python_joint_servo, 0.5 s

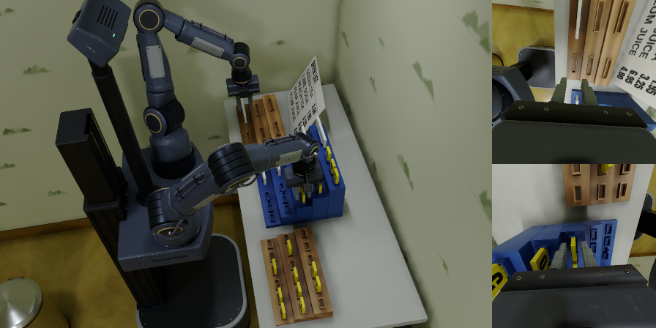R joints -2 37 18 97 -35 59 -52, 474 -123 128, 0 0 -100, -100 0 0, 28. L joints -36 5 -40 120 -20 57 -83, 344 269 183, 0 0 -100, 100 0 0, 28. Torso joints 504. Base. Camera 267 -1039 1370, 3 66 -75, 99 -13 -8
right.servo_j([-0.027, 0.641, 0.313, 1.695, -0.616, 1.032, -0.908])
right.gripper.move(0.028)
left.servo_j([-0.628, 0.085, -0.699, 2.087, -0.354, 0.996, -1.445])
left.gripper.move(0.028)
torso.move(0.504)
base.move(0.000, 0.000, 0.000)

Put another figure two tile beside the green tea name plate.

right.servo_j([0.027, 0.504, 0.344, 1.650, -0.543, 1.176, -1.036])
